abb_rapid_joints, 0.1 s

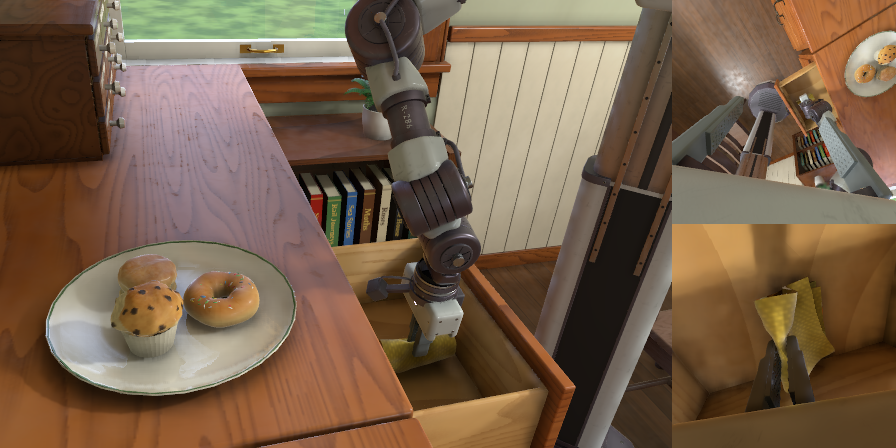R joints 45 31 -99 74 -55 -28 -6, 354 -239 736, -10 -10 -99, -70 -70 14, 10. L joints 133 -9 -116 69 -77 51 163, 513 -47 1353, 0 0 -100, 0 -100 0, 104. Torso joints 908. Camera 1045 -46 1369, -77 -39 -51, -48 87 6
T_ROB_R: MoveAbsJ [45.2,30.8,-98.6,73.9,-55.4,-28.2,-5.7], vmax, fine, tool0;
T_ROB_R: g_MoveTo 9.9;
T_ROB_L: MoveAbsJ [133.1,-8.7,-115.9,68.5,-77.4,51.0,162.9], vmax, fine, tool0;
T_ROB_L: g_MoveTo 104.0;
Set_torso [908.3];

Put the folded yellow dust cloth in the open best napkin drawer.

T_ROB_R: MoveAbsJ [44.0,28.2,-98.6,68.9,-48.8,-26.7,-10.4], vmax, fine, tool0;
T_ROB_R: g_MoveTo 5.4;
